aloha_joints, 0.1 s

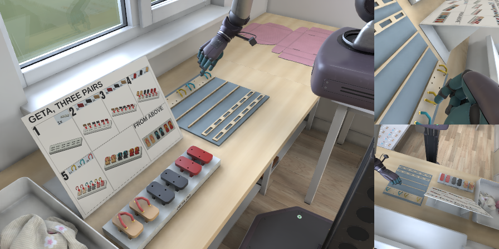R joints 11 78 -31 76 -92 -71 5, 574 -151 109, 34 -1 -94, 9 100 3, 28, tips 15 17 124, 15 76 126, 7 44 74, -10 40 66, -22 39 59. Torso joints 864. Base. Camera 58 839 703, 41 -67 -61, -85 -52 0
[0.194, 1.356, -0.535, 1.328, -1.602, -1.237, 0.086, 0.29, 0.015, 0.017, 0.124, 0.015, 0.076, 0.126, 0.007, 0.044, 0.074, -0.010, 0.040, 0.066, -0.022, 0.039, 0.059, 0.864, 0.000, 0.000, 0.000]

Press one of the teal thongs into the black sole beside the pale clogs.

[0.318, 1.460, -0.576, 1.047, -1.659, -1.317, 0.212, 0.29, 0.015, 0.017, 0.124, 0.015, 0.076, 0.126, 0.007, 0.044, 0.074, -0.010, 0.040, 0.066, -0.021, 0.039, 0.059, 0.864, 0.000, 0.000, 0.000]
